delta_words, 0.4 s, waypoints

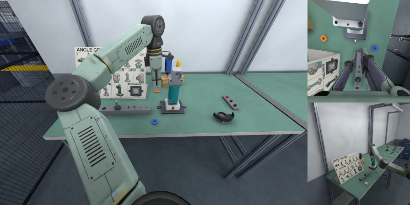R 13 287 514, 7 100 3, 11 2 -99, 12. Base. Head 9 39. Camera 482, 0 63 78, 100 0 0

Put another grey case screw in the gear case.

R left 76 down 63 near 9 tipnear 4 ccw 24 tipleft 4 B500500500
